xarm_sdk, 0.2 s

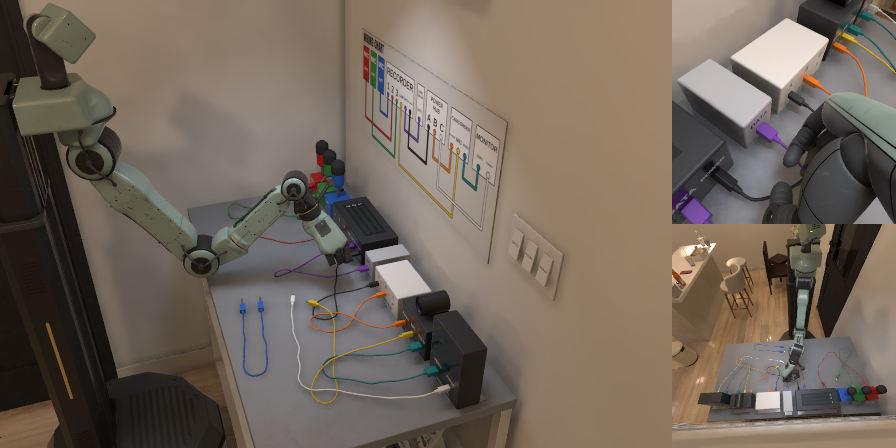R 688 -127 869, 29 35 -89, 26 -93 -28, 9, tips 22 36 129, 23 77 130, 8 52 89, -13 49 80. Base. Camera 211 -1566 1894, 26 81 -52, 95 -32 -1
arm.set_servo_cartesian([687.9, -127.1, 868.9, -162.6, -20.9, 9.0])
arm.set_gripper_position(68)
arm.move_thumb(22.4, 36.1, 128.6)
arm.move_index(23.4, 76.6, 130.4)
arm.move_middle(8.2, 52.3, 89.0)
arm.move_ring(-13.2, 48.6, 79.9)
base.move(0.0, 0.0, 0.0)

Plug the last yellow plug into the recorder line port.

arm.set_servo_cartesian([678.7, -134.6, 872.1, -164.7, -20.9, 17.3])
arm.move_thumb(22.3, 35.7, 128.6)
arm.move_index(23.1, 77.1, 130.4)
arm.move_middle(8.2, 52.4, 89.2)
arm.move_ring(-13.2, 48.6, 80.0)
